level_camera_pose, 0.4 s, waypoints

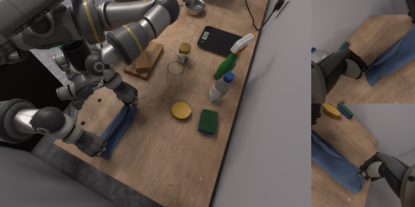R -188 581 108, 0 100 0, 89 0 -45, 0, tips 13 36 106, 19 44 106, 3 42 107, -10 38 102, -24 40 92. L -103 578 268, 0 100 0, -87 0 50, 0, tips 13 -36 103, 18 -46 106, 3 -46 104, -10 -42 102, -23 -43 92. Camera 632, 1 90 43, 100 -1 0
R453645277500600500589500455000t500500500i500500500m500500500r500500500l500500500 L474644317500600500413500550000t500500500i500500500m500500500r500500500l500500500

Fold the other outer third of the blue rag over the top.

R457652275500600500589500455000t501515495i498490496m501493497 L480652314500600500413500550000t501494497i499506498m500501499
